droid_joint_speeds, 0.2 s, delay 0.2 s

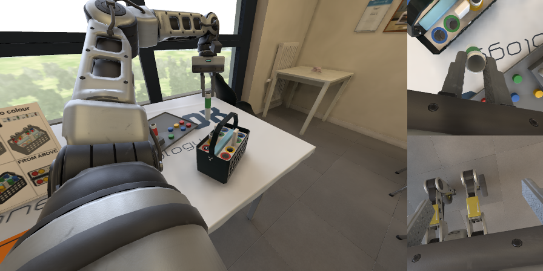R joints 107 49 -70 112 -65 115 -109, 351 -198 1047, 0 0 -100, 0 -100 0, 110. L joints -19 122 11 70 -46 102 -129, 370 497 1018, -14 -24 -96, -87 49 0, 23. Torso joints 301. Base. Head 58 36. Camera 87 74 1190, 43 69 -59, 85 -53 0

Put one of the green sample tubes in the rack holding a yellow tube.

[0.00, -0.01, 0.00, 0.00, 0.00, 0.00, 0.01, 0.00, -0.17, 0.04, 0.11, 0.31, 0.03, -0.29, 0.03, 1.00, 0.000, 0.000, 0.000, 0.00, 0.00, 0.00]
